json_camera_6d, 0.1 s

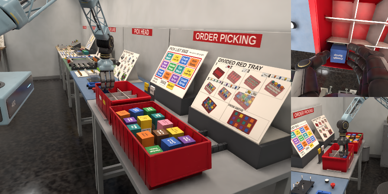R -264 -78 1378, -8 92 38, 45 37 -81, 57, tips 0 -41 176, 30 33 177, 0 39 178, -30 39 178. Base. Camera 508, 2 -95 -31
{"arm": {"position": [-0.264, -0.078, 1.378], "rotation": [0.887, -0.109, 0.449, 0.455, 0.373, -0.809], "gripper": 0.057, "thumb": [0.000, -0.041, 0.176], "index": [0.030, 0.033, 0.177], "middle": [0.000, 0.039, 0.178], "ring": [-0.030, 0.039, 0.178]}, "base": [0.000, 0.000, 0.000]}

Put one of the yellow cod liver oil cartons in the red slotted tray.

{"arm": {"position": [-0.260, -0.095, 1.369], "rotation": [0.887, -0.108, 0.449, 0.455, 0.372, -0.809], "gripper": 0.055, "thumb": [0.000, -0.040, 0.176], "index": [0.030, 0.033, 0.177], "middle": [0.000, 0.038, 0.178], "ring": [-0.030, 0.039, 0.178]}, "base": [0.000, 0.000, 0.000]}
